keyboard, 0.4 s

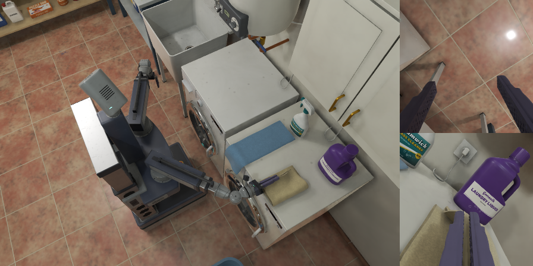R 325 1446 512, 90 -4 42, 32 -58 -75, 6. L -440 1694 1334, 0 100 0, -100 0 3, 80. Camera 2367, -4 88 48, 100 5 0

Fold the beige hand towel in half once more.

R> a6 f11 w10 k10 q2 l1 x1
